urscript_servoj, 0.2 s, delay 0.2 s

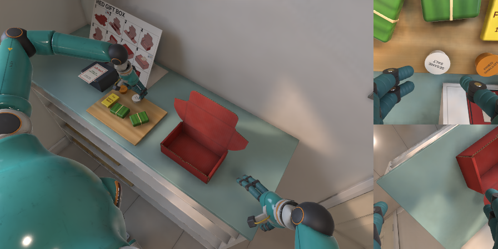R joints 106 112 -86 119 119 -63 -44, 422 -343 988, 20 36 -91, 34 85 41, 126, tips 0 -75 145, 12 74 147, -12 74 147. L joints 93 83 -75 110 85 -73 -34, 517 308 899, 21 2 -98, -9 100 0, 61, tips 0 41 146, 12 -37 146, -12 -37 146. Torso joints 432. Base. Camera 129 -282 1645, 46 34 -82, 67 -74 7
servoj([1.8506, 1.9573, -1.5057, 2.0692, 2.0830, -1.0957, -0.7607]) # right
rq_move(0) # right
set_thumb([0.000, -0.075, 0.145]) # right
set_index([0.012, 0.074, 0.147]) # right
set_middle([-0.012, 0.074, 0.147]) # right
servoj([1.6247, 1.4500, -1.3137, 1.9129, 1.4789, -1.2748, -0.6012]) # left
rq_move(131) # left
set_thumb([0.000, 0.041, 0.146]) # left
set_index([0.012, -0.037, 0.146]) # left
set_middle([-0.012, -0.037, 0.146]) # left
set_torso([0.432])
set_base([0.000, 0.000, 0.0000])

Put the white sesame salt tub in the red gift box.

servoj([1.8447, 1.9526, -1.5110, 2.0675, 2.0811, -1.0902, -0.7623]) # right
set_thumb([0.000, -0.075, 0.146]) # right
servoj([1.5886, 1.4173, -1.3729, 1.8962, 1.4245, -1.2005, -0.5798]) # left
rq_move(129) # left
set_thumb([0.000, 0.041, 0.145]) # left
set_index([0.012, -0.039, 0.146]) # left
set_middle([-0.012, -0.039, 0.146]) # left
set_torso([0.433])
